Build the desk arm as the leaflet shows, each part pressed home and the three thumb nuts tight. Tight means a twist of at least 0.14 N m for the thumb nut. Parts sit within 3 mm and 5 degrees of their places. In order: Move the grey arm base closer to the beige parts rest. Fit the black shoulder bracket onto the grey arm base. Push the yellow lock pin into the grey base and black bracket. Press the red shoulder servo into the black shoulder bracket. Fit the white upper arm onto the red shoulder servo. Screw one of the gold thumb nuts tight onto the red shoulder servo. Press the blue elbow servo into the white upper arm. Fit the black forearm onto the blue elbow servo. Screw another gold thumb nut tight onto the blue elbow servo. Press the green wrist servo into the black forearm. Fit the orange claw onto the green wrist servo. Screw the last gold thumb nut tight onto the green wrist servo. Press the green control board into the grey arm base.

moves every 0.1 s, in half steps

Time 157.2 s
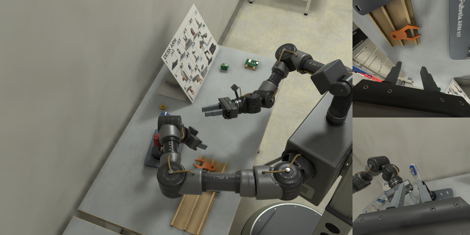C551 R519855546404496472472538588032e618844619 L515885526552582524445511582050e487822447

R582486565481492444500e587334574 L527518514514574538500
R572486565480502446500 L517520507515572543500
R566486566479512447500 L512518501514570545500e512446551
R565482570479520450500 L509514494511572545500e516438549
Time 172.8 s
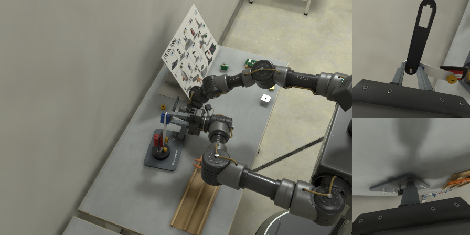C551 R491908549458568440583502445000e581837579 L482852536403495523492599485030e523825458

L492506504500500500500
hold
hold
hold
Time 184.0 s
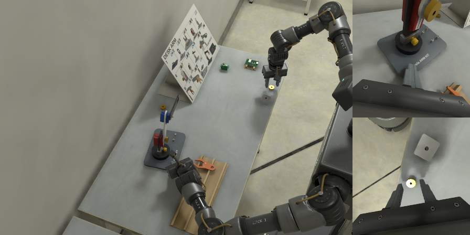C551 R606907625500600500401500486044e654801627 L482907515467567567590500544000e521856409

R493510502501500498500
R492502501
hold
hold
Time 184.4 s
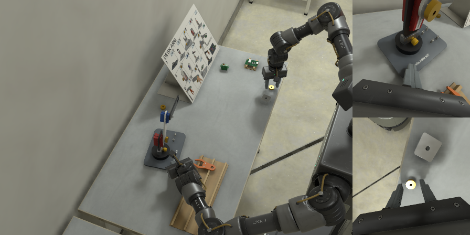C551 R605908625501600501401501486044e653802627 L482907515467567567590500544000e521856409

R493488502e504486498
R493470502
R494462501500500500500
R494466501
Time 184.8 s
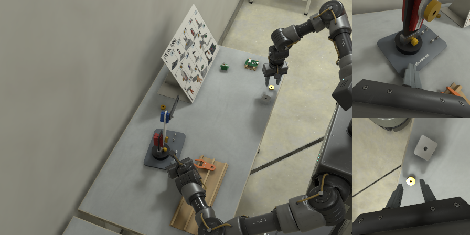C551 R606902625500600501401500486044e655798627 L482907515467567567590500544000e521856409

R493480502
R493492502
hold
hold
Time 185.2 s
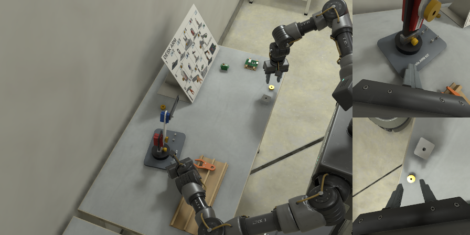C551 R606899625500600501401500486044e657797626 L482907515467567567590500544000e521856409

hold
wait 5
R492504501498498499500
hold
R492500501
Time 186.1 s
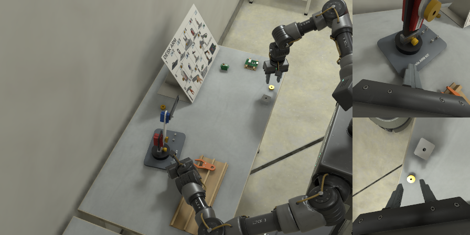C551 R606899625500600500401500485044e656797626 L482907515467567567590500544000e521856409

hold
hold
R494504501
hold
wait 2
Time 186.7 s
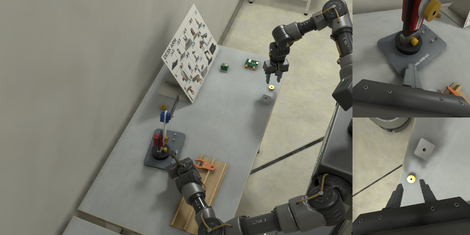C551 R606898625500600500401500486044e657797626 L482907515467567567590500544000e521856409

R492512501
R492522501501500498500
R493536502
R493542502
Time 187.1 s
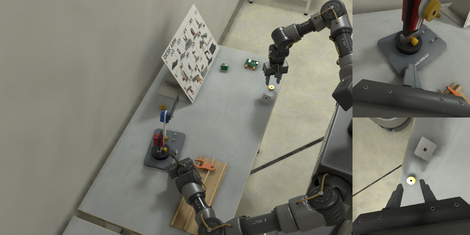C551 R606901625500600501401500486044e655799627 L482907515467567567590500544000e521856409

R494530501
R493512500
hold
hold
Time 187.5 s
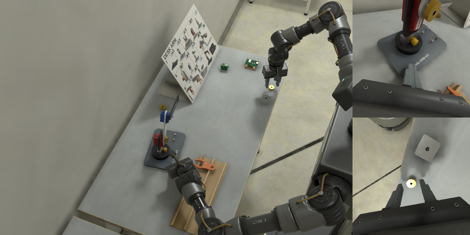C551 R606906625500600501401500486044e654801627 L482907515467567567590500544000e521856409

R493504502
hold
hold
hold
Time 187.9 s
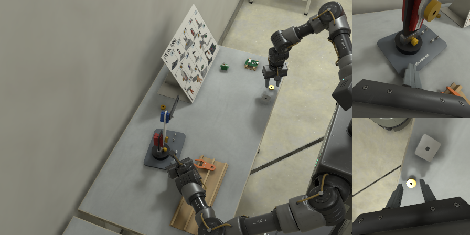C551 R606906625500600501401500485044e654801627 L482907515467567567590500544000e521856409

R493490502
R493476502
R494472501
R494474501
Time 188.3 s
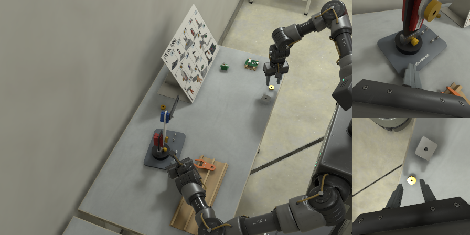C551 R606901625500600501401500486044e656799627 L482907515467567567590500544000e521856409

R493484502
R493494502
hold
hold
hold
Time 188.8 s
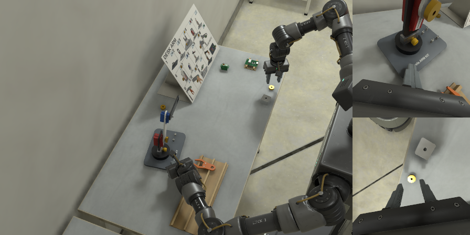C551 R606899625500600501401500486044e657797626 L482907515467567567590500544000e521856409

hold
R492512501e491498499
R492520501
hold
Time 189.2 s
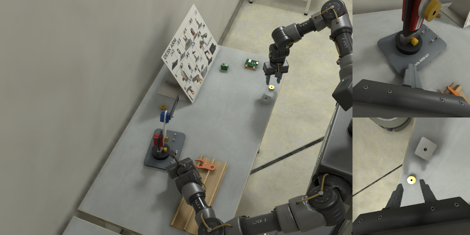C551 R606900625500600501401501486044e656798626 L482907515467567567590500544000e521856409

hold
hold
R492498501
R490492503
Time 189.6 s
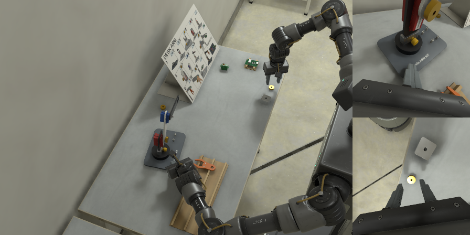C551 R606900625500600501401500486044e656798626 L482907515467567567590500544000e521856409

R492492501
R493498502
hold
hold
hold
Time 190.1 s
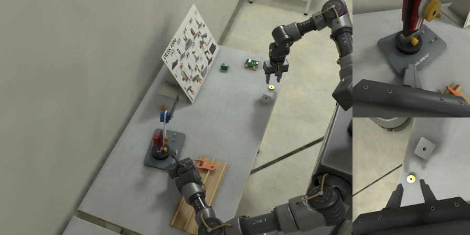C551 R606899626500600501401500486044e656797626 L482907515467567567590500544000e521856409

hold
R493514500
R493518500
hold
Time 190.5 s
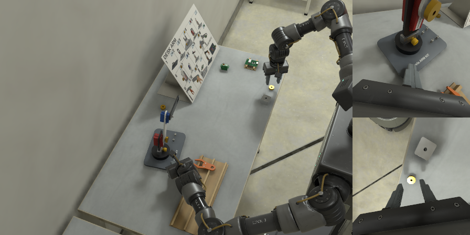C551 R606901625500600501401501486044e655798626 L482907515467567567590500544000e521856409

hold
R493502502
hold
hold
R493498502
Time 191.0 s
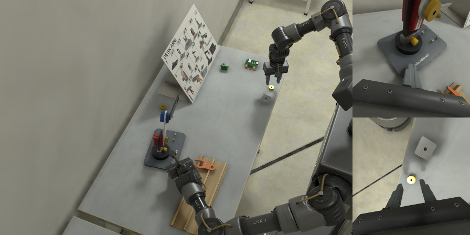C551 R606901626500600501401500486044e656798626 L482907515467567567590500544000e521856409

R493492502
R493492500
hold
R493502502
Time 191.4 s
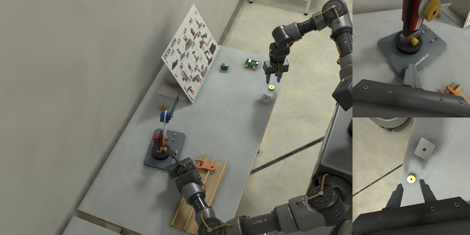C551 R606899625500600501401500486044e656797626 L482907515467567567590500544000e521856409

hold
hold
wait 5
R493504500
R493506500
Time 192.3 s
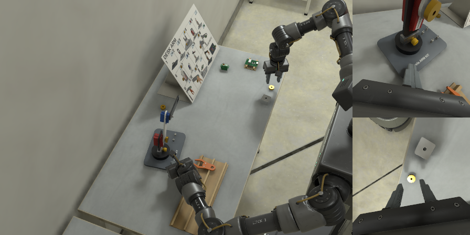C551 R606899626500600501401500486044e656797626 L482907515467567567590500544000e521856409

R492504501
hold
hold
R493502502
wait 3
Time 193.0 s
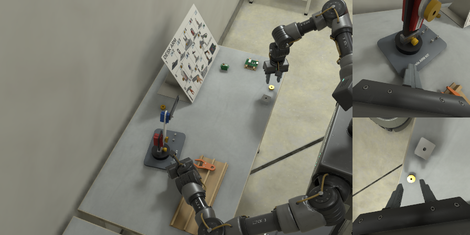C551 R606899626500600501401500486044e656797626 L482907515467567567590500544000e521856409

hold
R493516500
R493518500
hold
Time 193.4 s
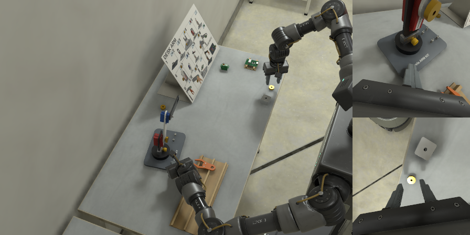C551 R606901625500600501401501486044e656798626 L482907515467567567590500544000e521856409

hold
hold
R493498502500502500500
R493492502
R493492502
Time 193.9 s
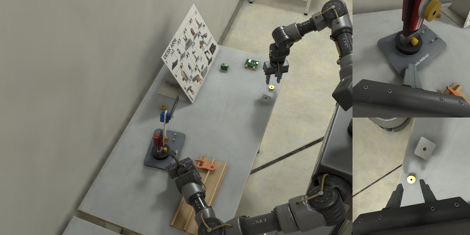C551 R606900626500600501401500486044e657798626 L482907515467567567590500544000e521856409

hold
R492502501
hold
hold
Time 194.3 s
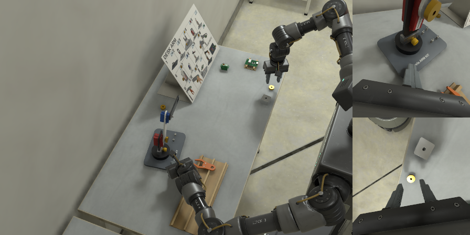C551 R606899626500600501401500486044e657797626 L482907515467567567590500544000e521856409

hold
hold
R493508502498506499500
R495512504498514499500
R494516505500522500500e508524506
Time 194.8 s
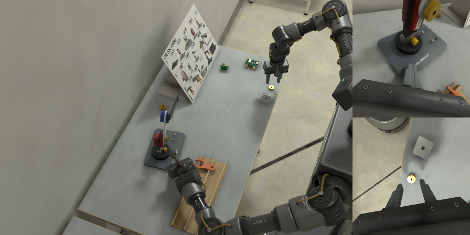C551 R606900626500600500400500491044e657798626 L482907515467567567590500544000e521856409

R492520504500530500500e510532507
R495524504498534499500e510534507
R493524502498534499500e508530506
R493524502500534500500e506530505
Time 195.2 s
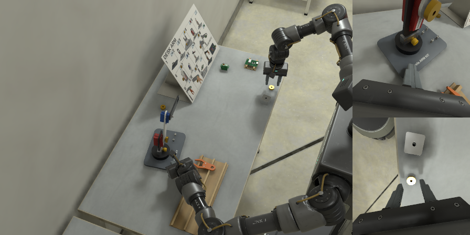C551 R606904626500600500402500519044e658805628 L482907515467567567590500544000e521856409

R493524502500532500500e505530504
R493526502500526500500e505528504
R494530501498518499500e499530502
R494528501e499522502
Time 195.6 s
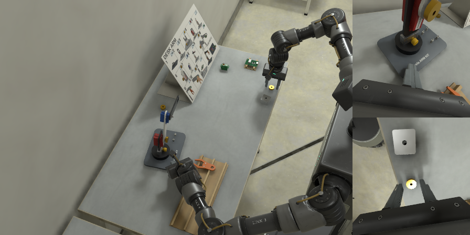C551 R606910626500600499406500535044e659811629 L482907515467567567590500544000e521856409

R493520502501502498500e497518500
hold
R494506501
hold
hold
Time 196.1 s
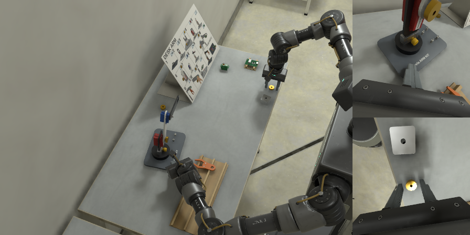C551 R606911626500600500407500536044e659814629 L482907515467567567590500544000e521856409

R493504500498500499460
R493504500498500499460
R493502502500500500460
R493502502500500500470
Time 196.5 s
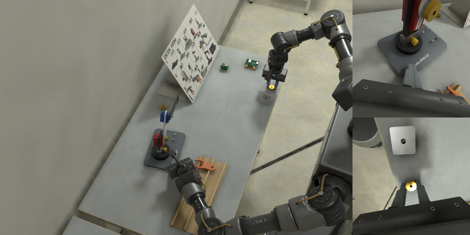C551 R606911626499600500407499536026e659814629 L482907515467567567590500544000e521856409

hold
hold
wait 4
R494490501
R490474503500500500500
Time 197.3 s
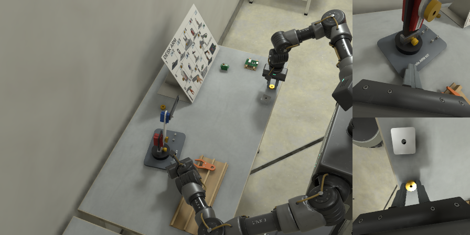C551 R606909626499600500407499536026e659813629 L482907515467567567590500544000e521856409

R475458504501506508500
R455446504503510520500
R434432499502514531500
R415418490501518540500
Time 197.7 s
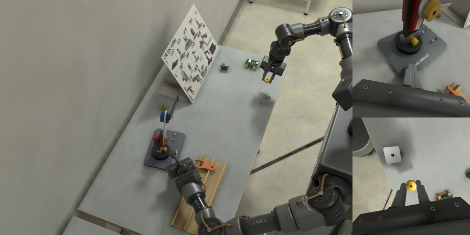C551 R598898626485599502410485542026e665810629 L482907515467567567590500544000e521856409

R405418478498520543500
R400428464494518542500
R397436452489518542500e503490500
R398446443488516541500
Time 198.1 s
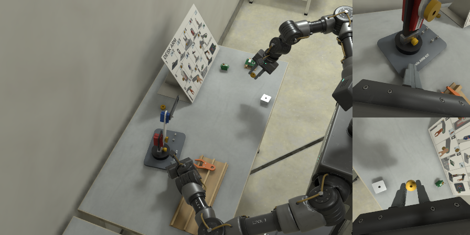C551 R576879617451587503429458557026e668808628 L482907515467567567590500544000e521856409

R401454435484514538500
R400460430483514537500
R401466425482514534500
R402472421482514534500
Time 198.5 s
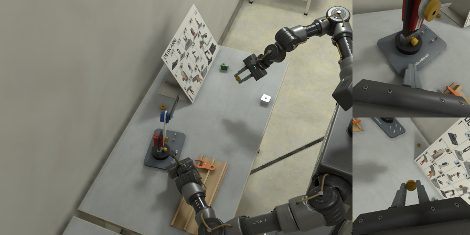C551 R556869602429570501449448569026e660809628 L482907515467567567590500544000e521856409

R403476419481514533500e432506495
R406480419480514530500
R408482416482514529500
R408486416482516529500
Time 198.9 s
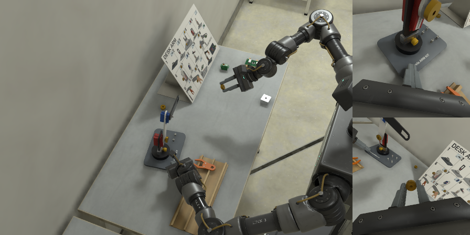C551 R536863584415552501470449580026e643811627 L482907515467567567590500544000e521856409

R408488416483516530500
R411492415483514530500e403546466
R412492414482514529500
R415492416483516527500
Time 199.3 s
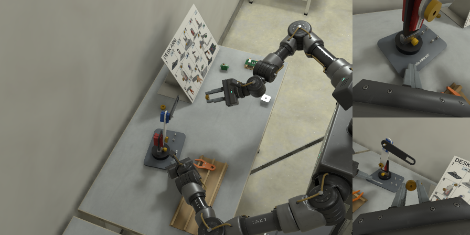C551 R518859565406532506490456589026e622820620 L482907515467567567590500544000e521855409

R420494417486516527500e400562437
R424496425490516525500
R429496428490514525500
R432496430489514522500
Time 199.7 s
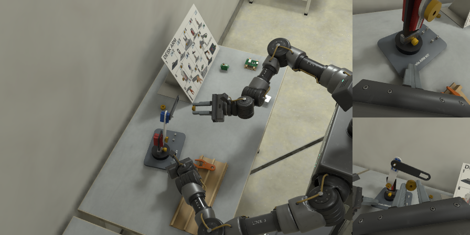C551 R504856548402515514508464593026e600830604 L482907515467567567590500544000e521856408

R434496432491514523500
R433494429492514524500
R442494440495514521500
R455496457497510515500
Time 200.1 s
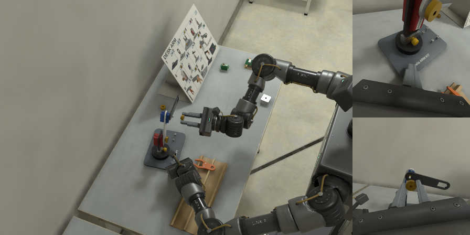C551 R493854536403501523521472594026e581828580 L482907515467567567590500544000e521856408

R468500479499506509500
R477504498
R482508504
R485508504
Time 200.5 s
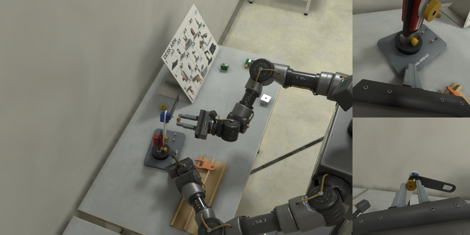C551 R489853533403497525525473593026e578829574 L482907515467567567590500544000e521856408

hold
hold
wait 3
R490508503
R490510503
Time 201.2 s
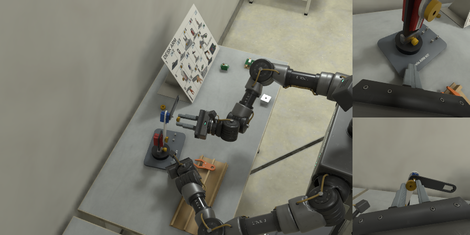C551 R489853533403497525525473593026e578830575 L482907515467567567590500544000e521856408

hold
R490508503
hold
hold
R487506508
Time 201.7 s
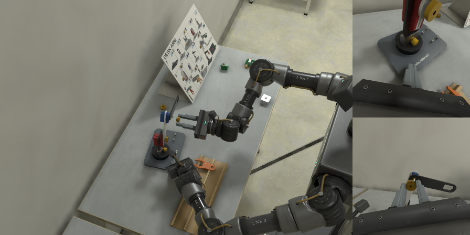C551 R489853533403497525525473593026e578830575 L482907515467567567590500544000e521856408

R481508513
R475508517
R473508517498502499500
R472506512498502496500
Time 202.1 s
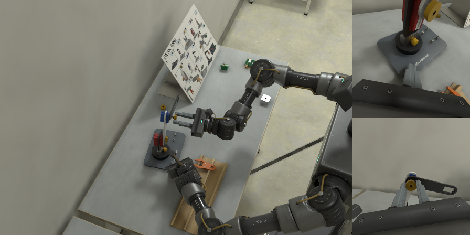C551 R485853536404497526526474593026e579833577 L482907515467567567590500544000e521856408

R472502507499500492500
R472504507499498492500
R474504508499500492500
R478506506
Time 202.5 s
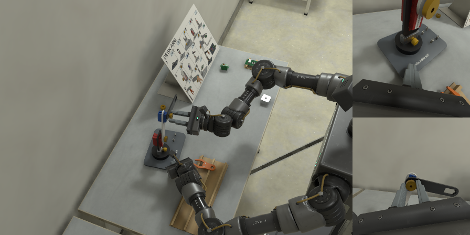C551 R481852537403503526524473593026e581837579 L482907515467567567590500544000e521856408

R484508505493500500500
R485508504455502511500
R486508502415504522500
R488508503397504526500
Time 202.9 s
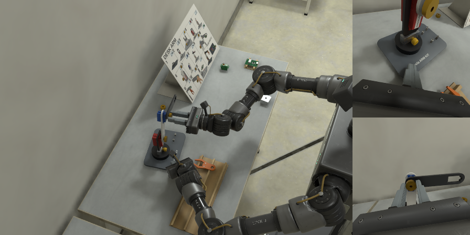C551 R481852537403502526526517595026e583845578 L482907515467567567590500544000e521856408

R488508503392502525500
R488508503390504526500
R488508503391504527500
R488506503390504529500
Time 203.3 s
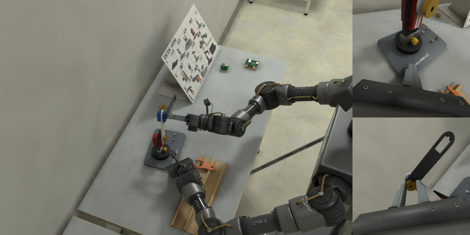C551 R481852537403503526516585551026e587862571 L482907515467567567590500544000e521856408

R488506503391504527500
R488506503393504528500
R488506503393502528500
R490508503394502529500
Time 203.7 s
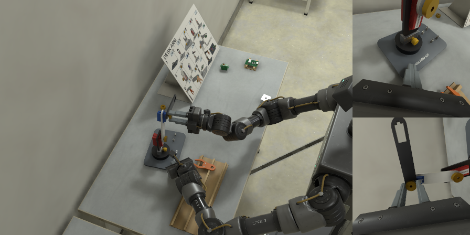C551 R481852537403503526498599483026e592876560 L482907515467567567590500544000e521856408

R492508504396504528500
R493508502396504528500e522536437
R493508502398502527500
R493508502398502527500
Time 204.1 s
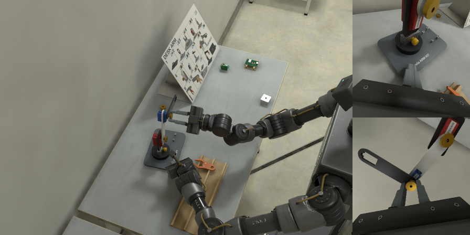C551 R481852537403501526479556420026e596884546 L482907515467567567590500544000e521856409

R495510504398502527500
R496510502398502527500e516516455
R496510502398500527500e509508481
R495510504398500527500e506506495
